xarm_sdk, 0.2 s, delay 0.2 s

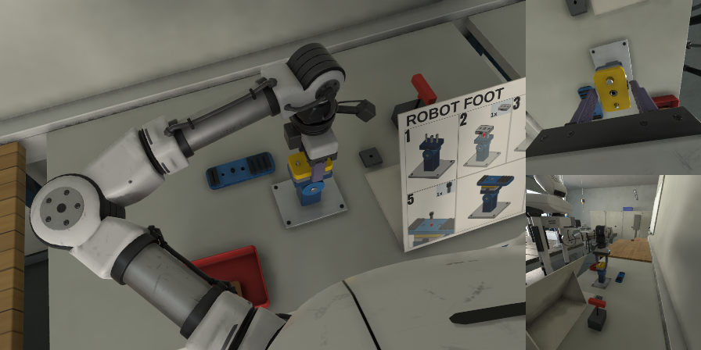R 545 -226 158, 0 0 -100, -95 31 0, 60. Base. Camera 246 33 785, 45 -23 -86, -57 -82 -8
arm.set_servo_cartesian([545.3, -226.2, 157.8, -180.0, 0.0, -108.2])
arm.set_gripper_position(460)
base.move(0.0, 0.0, 0.0)

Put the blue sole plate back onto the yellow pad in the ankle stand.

arm.set_servo_cartesian([545.3, -226.1, 160.2, -179.8, -0.1, -108.2])
arm.set_gripper_position(543)
base.move(-0.1, -0.2, 0.0)
